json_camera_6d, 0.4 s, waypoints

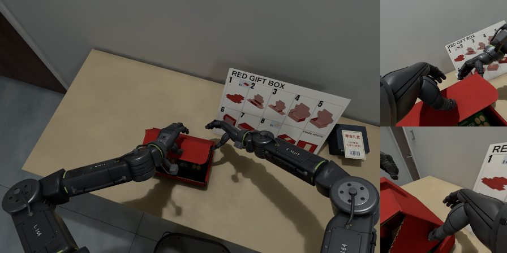R 77 39 939, -72 40 56, -21 -90 38, 72, tips 13 -3 105, 17 81 105, 3 82 105, -11 82 103, -23 82 89. L -23 48 841, 42 22 88, -23 96 -13, 50, tips 13 -8 104, 18 -71 106, 3 -71 105, -11 -71 102, -23 -72 92. Base. Camera 1027, 0 -39 -92
{"right": {"position": [0.077, 0.039, 0.939], "rotation": [-0.656, -0.158, -0.738, -0.211, -0.901, 0.380], "gripper": 0.072, "thumb": [0.013, -0.003, 0.105], "index": [0.017, 0.081, 0.105], "middle": [0.003, 0.082, 0.105], "ring": [-0.011, 0.082, 0.103], "little": [-0.023, 0.082, 0.089]}, "left": {"position": [-0.023, 0.048, 0.841], "rotation": [0.878, 0.150, -0.455, -0.231, 0.964, -0.129], "gripper": 0.050, "thumb": [0.013, -0.008, 0.104], "index": [0.018, -0.071, 0.106], "middle": [0.003, -0.071, 0.105], "ring": [-0.011, -0.071, 0.102], "little": [-0.023, -0.072, 0.092]}, "base": [0.000, 0.000, 0.000]}

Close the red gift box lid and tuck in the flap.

{"right": {"position": [0.076, 0.039, 0.939], "rotation": [-0.657, -0.159, -0.737, -0.208, -0.902, 0.379], "gripper": 0.071, "thumb": [0.013, -0.002, 0.104], "index": [0.017, 0.081, 0.105], "middle": [0.003, 0.082, 0.105], "ring": [-0.011, 0.082, 0.103], "little": [-0.023, 0.082, 0.089]}, "left": {"position": [-0.025, 0.053, 0.844], "rotation": [0.878, 0.151, -0.455, -0.232, 0.964, -0.128], "gripper": 0.053, "thumb": [0.012, -0.005, 0.104], "index": [0.018, -0.071, 0.106], "middle": [0.003, -0.071, 0.105], "ring": [-0.011, -0.071, 0.102], "little": [-0.023, -0.072, 0.092]}, "base": [0.000, 0.000, 0.000]}
